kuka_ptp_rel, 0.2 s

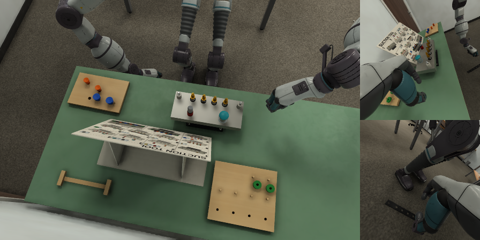R joints 79 57 -122 96 116 -19 -115, 245 -295 254, 0 0 -100, -45 89 0, 25, tips 24 27 133, 25 90 135, 9 54 93. L joints -21 101 64 113 119 -62 -37, 629 352 942, 0 0 -100, -43 90 0, 17, tips 21 -32 153, 23 -84 155, 8 -55 93. Torso joints 278. Base. Camera 1052 104 1772, -35 -10 -93, -19 98 -3

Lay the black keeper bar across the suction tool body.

R: PTP_REL {A1 0.49, A2 -0.11, A3 -0.60, A4 0.27, A5 -0.59, A6 0.29, A7 0.89}
R: GRIP(25.0)
L: PTP_REL {A1 -0.10, A2 -0.24, A3 -0.03, A4 -0.23, A5 0.23, A6 -0.06, A7 -0.51}
L: GRIP(16.7)
SET_base({forward 0.1, left 6.9, turn_left 0.00})
